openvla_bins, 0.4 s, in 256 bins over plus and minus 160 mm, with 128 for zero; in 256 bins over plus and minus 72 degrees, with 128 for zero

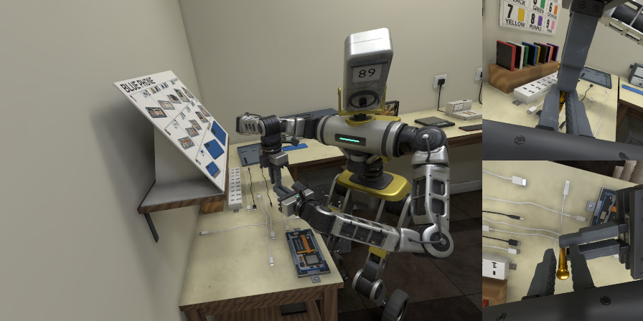R 123 76 829, 17 89 42, 46 31 -83, 19. L 132 101 831, -46 -31 83, 87 -33 36, 9. Base. Camera 612, -17 -90 -41

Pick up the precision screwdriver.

129 128 128 128 128 128 0 128 128 128 128 128 128 15 128 128 128
